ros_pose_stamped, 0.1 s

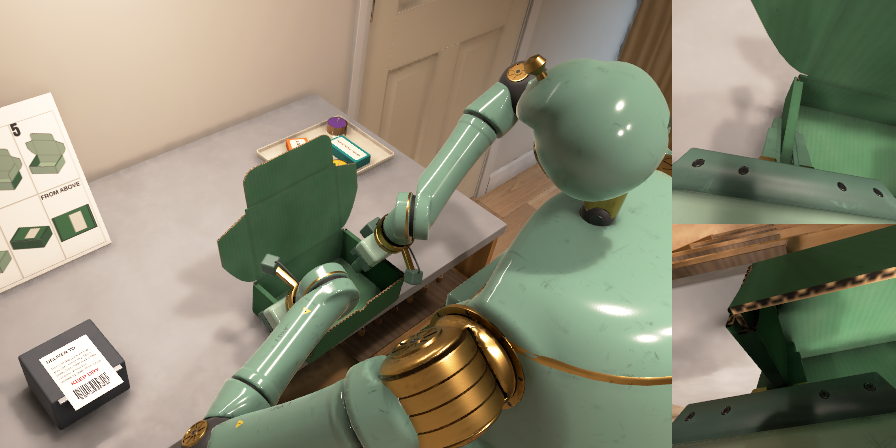R 456 -95 24, 44 2 -90, -3 100 0, 9. L 456 125 30, 59 2 -80, 3 -100 0, 9. Base. Camera -131 626 954, 50 -55 -67, -68 -73 8
right_pose: {position: {x: 0.4557, y: -0.0951, z: 0.0244}, orientation: {x: -0.016, y: 0.974, z: 0.004, w: 0.228}}
right_gripper: {position: 0.0090}
left_pose: {position: {x: 0.4561, y: 0.1251, z: 0.0304}, orientation: {x: -0.950, y: -0.012, z: -0.313, w: 0.006}}
left_gripper: {position: 0.0090}
base: {forward: 0.0000, left: 0.0000, turn_left: 0.000}

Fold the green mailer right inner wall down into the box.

right_pose: {position: {x: 0.4666, y: -0.0906, z: 0.0243}, orientation: {x: -0.020, y: 0.971, z: 0.006, w: 0.240}}
right_gripper: {position: 0.0000}
left_pose: {position: {x: 0.4624, y: 0.1272, z: 0.0320}, orientation: {x: -0.951, y: -0.017, z: -0.309, w: 0.005}}
left_gripper: {position: 0.0000}
base: {forward: 0.0002, left: -0.0001, turn_left: 0.000}
